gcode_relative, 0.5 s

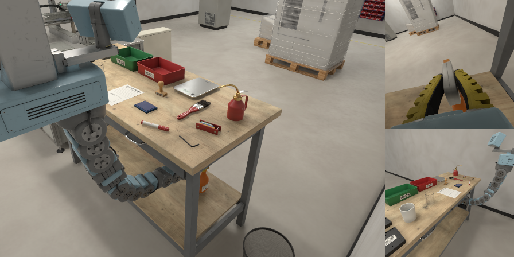R 794 46 473, 93 2 -37, 2 -100 0, 20. Base. Camera -184 -746 1555, 61 57 -55, 69 -72 3

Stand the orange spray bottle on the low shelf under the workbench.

G91 G1 X1.6 Y-0.6 Z-12.0 A0.0 B0.0 C0.0 S6.3
